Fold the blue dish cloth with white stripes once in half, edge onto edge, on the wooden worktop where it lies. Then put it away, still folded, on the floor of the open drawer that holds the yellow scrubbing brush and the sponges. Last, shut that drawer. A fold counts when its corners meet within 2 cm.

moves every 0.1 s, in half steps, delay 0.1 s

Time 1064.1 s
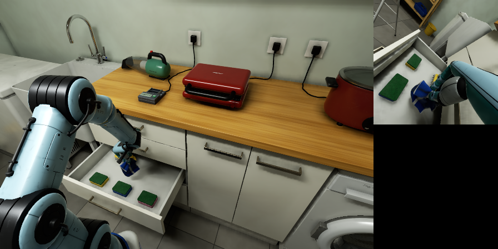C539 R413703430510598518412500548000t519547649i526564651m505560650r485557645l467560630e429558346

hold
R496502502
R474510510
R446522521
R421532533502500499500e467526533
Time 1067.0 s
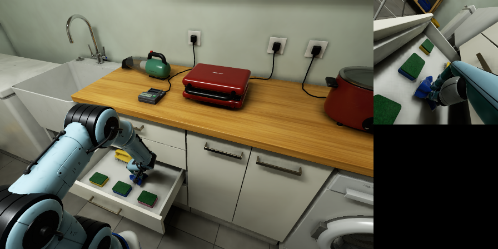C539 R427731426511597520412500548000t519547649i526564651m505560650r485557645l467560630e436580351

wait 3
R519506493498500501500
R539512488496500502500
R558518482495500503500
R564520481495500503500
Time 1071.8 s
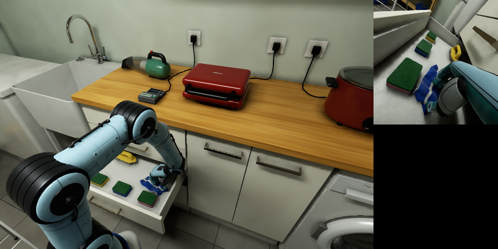C539 R456738416500600500417500555048t518523648i525589649m505589649r485589645l467592630e458584360

R508436485500542500500
R509440487500544500500
R509440487500546500500
R509440487500546500500
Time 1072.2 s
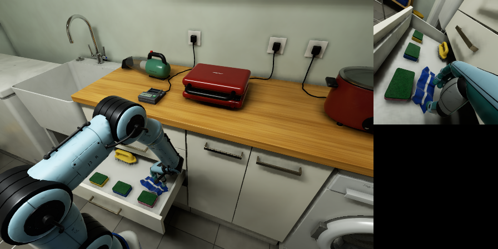C539 R458727413500600500434500575048t518523648i525589649m505589649r485589645l467592630e453574350

R509438487500546500500
R509438487500546500500
R509440487500546500500
R509440487500546500500
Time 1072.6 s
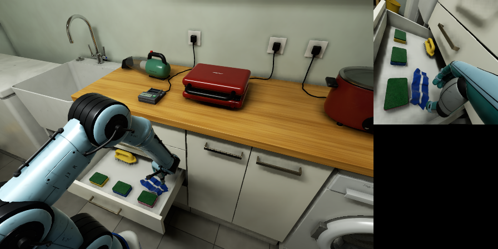C539 R460717411500600500457500590048t518523648i525589649m505589649r485589645l467592630e446566338

R509446487500540500500
R507462492500528500500
R503482496
hold
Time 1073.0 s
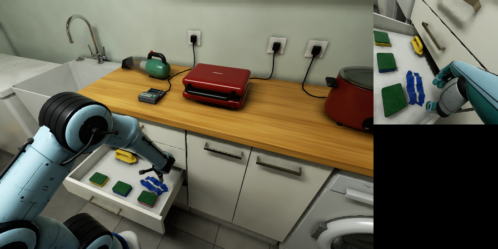C539 R461709410500600501475499597048t518523648i525589649m505589649r485589645l467592630e441562331

hold
hold
R484512499498486492500
R469524499497474484500e492508511
R454532497497464479500
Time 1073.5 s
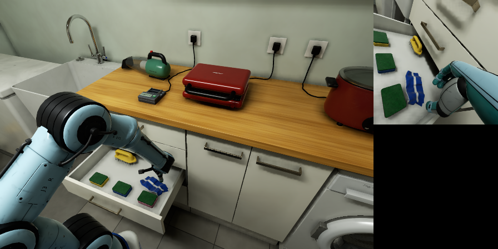C539 R460710410502600500472501596048t518523648i525589649m505589649r485589645l467592630e440562331

R452534496496462478500
R452534496498460477500
R453536498498460477500
R455534499499462478500
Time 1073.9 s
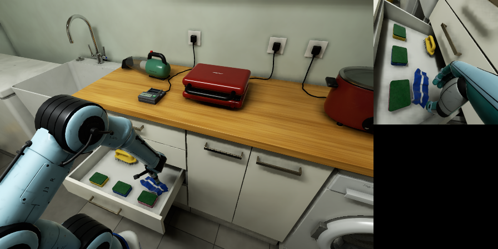C539 R452716409516599500451508587048t518523648i525589649m505589649r485589645l467592630e437565332

R457534503499462478500
R462532513500462476500
R467530524501462475500
R471528532503464474500
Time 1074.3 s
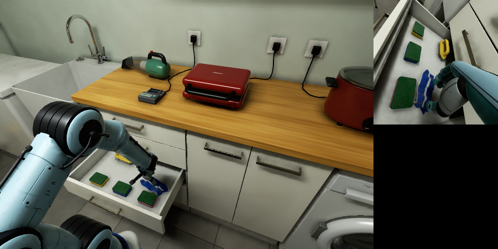C539 R446722410530595504435517574048t518523648i525589649m505589649r485589645l467592630e433570334

R473528532504464476500
R473528532506464475500
R473528532505464473500
R473528532505464473500
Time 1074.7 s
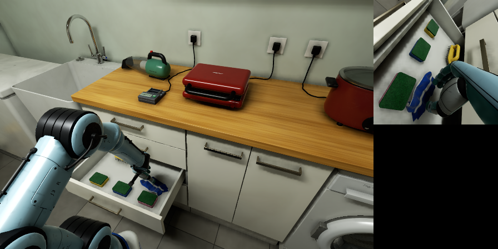C539 R442727416542590514424527559048t518523648i525589649m505589649r485589645l467592630e430576336

R476530533504466476500
R484532536503474483500
R493534541502484490500
R501534544
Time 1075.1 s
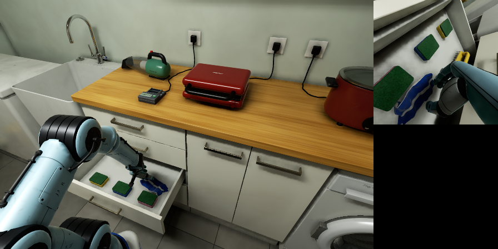C539 R439732423550583523418537545048t518523648i525589649m505589649r485589645l467592630e428582341

R504534542e505532544
R507532539e507530543
R506532532e505528539
R505532524e506528531
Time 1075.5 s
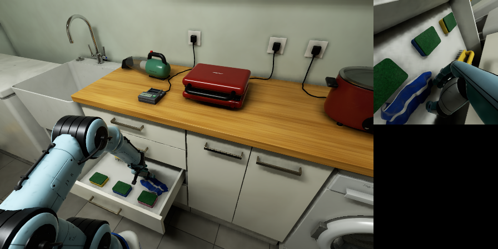C539 R439738430551583524418537543048t518523648i525589649m505589649r485589645l467592630e429587349

R503530516e504524522
R503520507
hold
R501502502
